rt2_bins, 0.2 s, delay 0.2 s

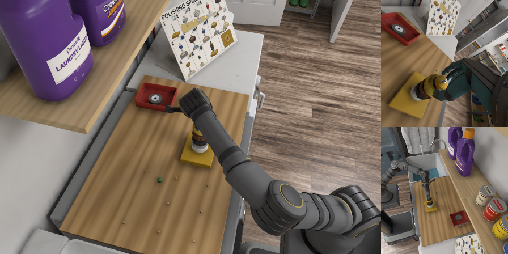R 486 -221 179, 0 0 -100, -17 -99 0, 43, tips 12 13 104, 18 69 105, 0 67 105. Base. Camera 391 407 902, 13 -63 -76, -97 -23 3

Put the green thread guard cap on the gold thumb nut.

0 127 128 142 128 128 128 116 128 128 128 128 128 128 128 128 128 128 128 128
